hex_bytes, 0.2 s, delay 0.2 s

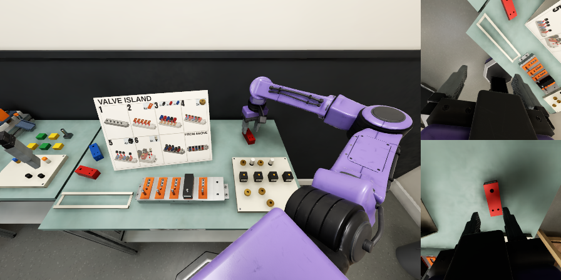R 184 526 529, 0 100 -1, 97 0 25, 48. L -447 309 177, 0 100 0, 83 0 56, 94. Base. Head -34 49. Camera 605, 0 75 66, 100 0 0

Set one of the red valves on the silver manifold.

8228038C48008008007D5800800800800800800000800800800800800
